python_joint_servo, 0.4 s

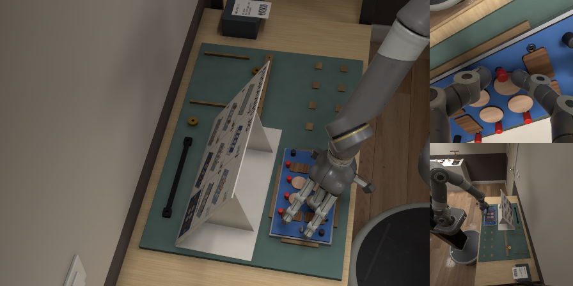R joints -26 18 23 134 -31 31 -15, 339 283 55, 10 2 -100, 24 97 4, 23, tips 0 -24 176, 30 118 163, 0 22 178, -30 123 158. Torso joints 729. Base. Camera 86 1221 1487, 32 -53 -78, -88 -47 -4
arm.servo_j([-0.451, 0.311, 0.409, 2.343, -0.545, 0.536, -0.267])
arm.gripper.move(0.023)
arm.move_thumb(0.000, -0.024, 0.176)
arm.move_index(0.030, 0.118, 0.163)
arm.move_middle(0.000, 0.022, 0.178)
arm.move_ring(-0.030, 0.123, 0.158)
torso.move(0.729)
base.move(0.000, 0.000, 0.000)

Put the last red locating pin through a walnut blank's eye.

arm.servo_j([-0.446, 0.307, 0.409, 2.350, -0.542, 0.532, -0.269])
arm.gripper.move(0.022)
arm.move_index(0.030, 0.124, 0.157)
arm.move_ring(-0.030, 0.125, 0.157)
